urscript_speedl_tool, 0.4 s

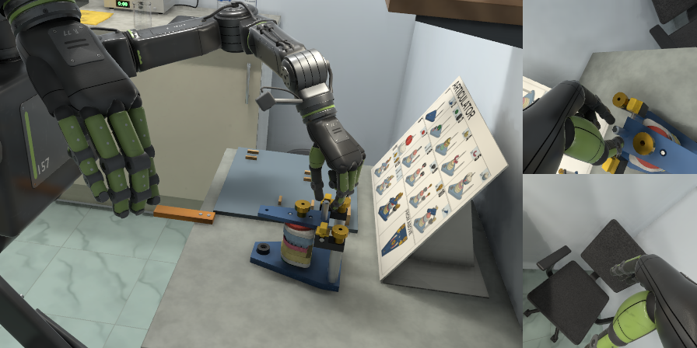R -128 266 457, 0 100 0, 73 0 -68, 96, tips 15 -12 123, 21 106 124, 4 106 125, -13 107 122, -28 104 102. L 148 498 803, -1 100 0, -65 -1 76, 9, tips 15 -30 124, 15 -64 125, 6 -43 74, -10 -40 66, -22 -39 59. Base. Camera 645, 3 49 87, 100 -7 0

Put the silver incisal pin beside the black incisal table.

speedl(in_tool([-0.001, 0.000, 0.000, 0.00, 0.00, 0.00]), a=5) # right
rq_move(0) # right
set_thumb([0.000, 0.000, 0.000]) # right
set_index([0.000, 0.000, 0.000]) # right
set_middle([0.000, 0.000, 0.000]) # right
set_ring([0.000, 0.000, 0.000]) # right
set_little([0.000, 0.000, 0.000]) # right
speedl(in_tool([-0.136, 0.059, -0.017, 0.00, 0.00, -0.34]), a=5) # left
rq_move(223) # left
set_thumb([0.000, 0.005, 0.000]) # left
set_index([0.000, -0.004, 0.000]) # left
set_middle([0.000, 0.000, 0.000]) # left
set_ring([0.000, 0.000, 0.000]) # left
set_little([0.000, 0.000, 0.000]) # left
set_base([0.000, 0.000, 0.000])
